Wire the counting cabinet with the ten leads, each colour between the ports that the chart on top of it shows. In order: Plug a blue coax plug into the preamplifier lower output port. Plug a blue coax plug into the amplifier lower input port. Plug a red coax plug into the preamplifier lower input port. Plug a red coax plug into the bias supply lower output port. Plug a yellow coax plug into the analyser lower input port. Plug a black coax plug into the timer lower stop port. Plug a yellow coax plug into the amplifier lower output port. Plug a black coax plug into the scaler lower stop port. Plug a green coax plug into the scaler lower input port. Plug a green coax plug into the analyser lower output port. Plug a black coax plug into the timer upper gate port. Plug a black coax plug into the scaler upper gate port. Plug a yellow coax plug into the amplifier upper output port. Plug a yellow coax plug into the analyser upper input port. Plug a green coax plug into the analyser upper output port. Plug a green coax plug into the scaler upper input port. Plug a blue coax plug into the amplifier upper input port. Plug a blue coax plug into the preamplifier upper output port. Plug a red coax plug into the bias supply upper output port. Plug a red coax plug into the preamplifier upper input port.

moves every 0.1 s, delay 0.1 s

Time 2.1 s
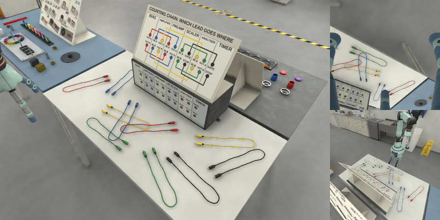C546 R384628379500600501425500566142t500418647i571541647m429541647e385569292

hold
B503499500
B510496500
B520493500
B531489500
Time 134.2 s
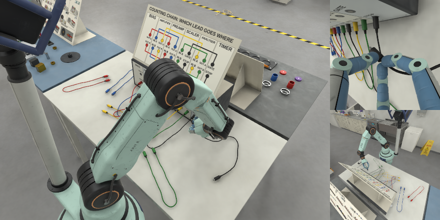C546 R537704423482574565496565424007t500480647i507499641m493499641e501588359

R487491517498531505500
R488491516498530506500
R488491515498531506500
R490491514498530506500
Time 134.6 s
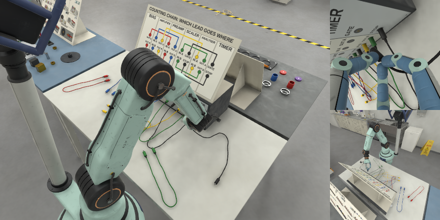C546 R532700430506576565456561434007t500479647i507499641m493499641e488581359

R493494514498526505500
R496497513498522503500
R500501511499513501500
R503503508500506500500
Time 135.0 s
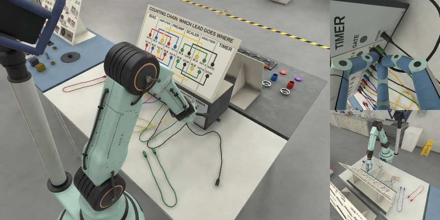C546 R530699435522578559434556450007t500479647i507499641m494499641e482579361

R503503505500502500500
hold
hold
hold
R501500501502502498500
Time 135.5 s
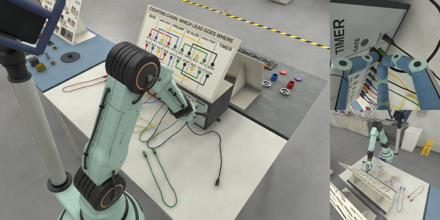C546 R531699436523578558433556451007t500479647i507499641m494499641e483580362

R501500502504505496500
R501501502505507495500
R501501502505506495500
R502501502503504497500
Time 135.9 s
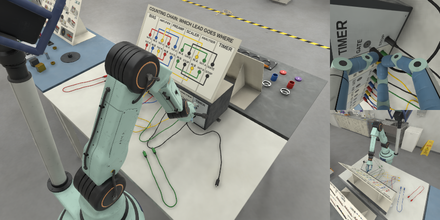C546 R532700437531573561433562459007t500479647i507499641m494499641e482580364

R502501503
R502501503
R501501503
R502501504
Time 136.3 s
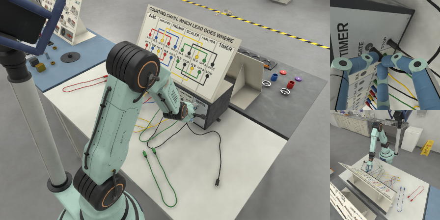C546 R533700438534572561433564462007t500479647i507499641m494499641e483581365

R502501504
R503500504
R505499505
R507499506
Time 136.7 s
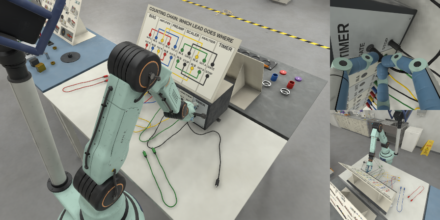C546 R533700440534572561433564462007t500480647i507499641m494499641e483581366

R508499507
R508498509m517495488
R508499509m517494488
R507499508501500499500i482493487
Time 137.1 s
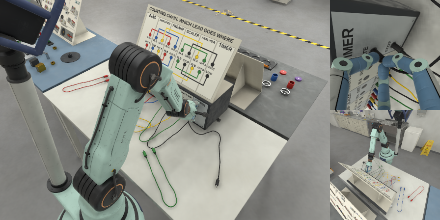C546 R535700441533572561433564461006t500480647i507502641m493502642e484582366

R506499506
R503500502
R499500499
R497501497
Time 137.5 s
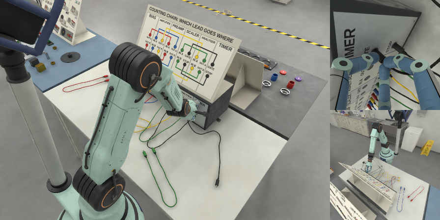C546 R535700441534572561434564461006t500481647i507501641m493502642e484582366

R497500497
hold
R499500498
hold
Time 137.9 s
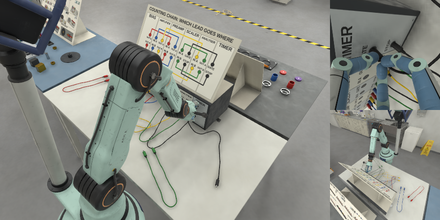C546 R534700441534571561434564462007t500480647i507498641m493498641e484582366

hold
Rt500498500i503507502m497507502
Rt500497500i519515507m482515507
Rt500497499i521518507m479518507
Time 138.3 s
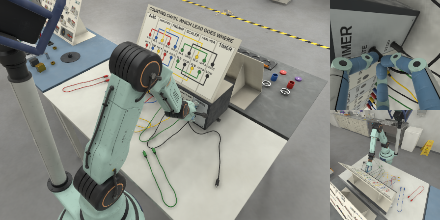C546 R534700440534571561434565462008t500479647i507500641m493500641e484582366

Rt500499499i515513505m485513505
Ri502504501m497504501
Ri496499499m504499499
Ri496497499m504497499
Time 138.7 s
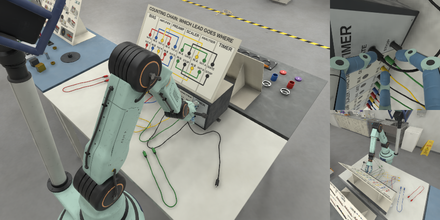C546 R534700440534571561434565462035t500477646i523514647m477514647e483582366

Rt500500501
R500498500i499499500
R499491496499501501500
R498483492499502502500
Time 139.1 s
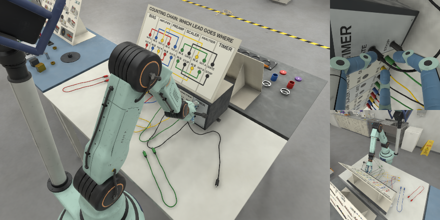C546 R534700440534571561434564462030t500477647i520512646m480512647e482580364

R501481486497508505500
R506485482494514508500
R510493482493517509500
R513499482493520510500
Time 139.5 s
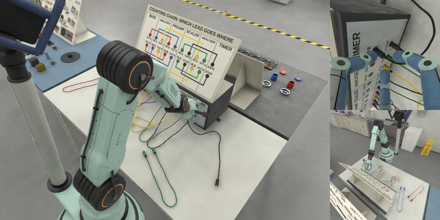C546 R535693433536578552423556469030t500477647i520512646m480512647e477576358

R515503482493522510500
R516504481493523509500
R518505479492525508500
R518506478491526508500
